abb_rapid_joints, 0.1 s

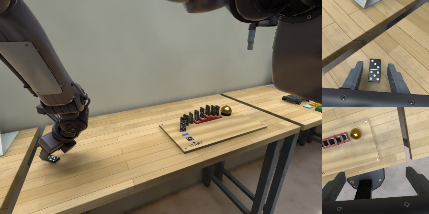R joints 133 34 -117 100 -83 33 149, 481 -173 337, 0 0 -100, 0 -100 0, 110. L joints 34 94 -80 96 -15 -37 -43, 391 657 39, 40 58 -71, 83 -56 0, 44. Torso joints 758. Base. Camera -148 397 379, 91 -19 -38, -22 -98 -2
T_ROB_R: MoveAbsJ [132.6,34.2,-117.5,99.8,-83.3,33.5,149.1], vmax, fine, tool0;
T_ROB_R: g_MoveTo 110.0;
T_ROB_L: MoveAbsJ [33.7,94.0,-80.2,95.9,-14.7,-37.4,-42.5], vmax, fine, tool0;
T_ROB_L: g_MoveTo 43.6;
Set_torso [757.7];
Set_base [0.0,0.0,0.0];

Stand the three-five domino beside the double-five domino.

T_ROB_L: MoveAbsJ [33.1,92.9,-80.6,94.8,-13.6,-37.5,-42.7], vmax, fine, tool0;
T_ROB_L: g_MoveTo 40.6;
Set_base [0.0,-0.1,0.0];
